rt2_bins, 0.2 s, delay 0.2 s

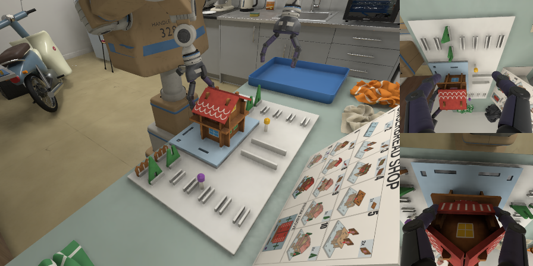R 304 -126 137, 26 0 -96, -1 100 0, 103, tips 0 -61 146, 0 59 147. L 452 141 231, 0 -34 -94, 100 0 -1, 100, tips 0 59 146, 0 -58 146. Base. Camera 736 -660 528, -52 60 -61, 78 62 -7

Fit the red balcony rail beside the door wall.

0 128 128 127 128 128 128 76 128 128 128 128 128 128 128 128 128 128 128 128 53 128 128 128 128 128 128 128 128 128
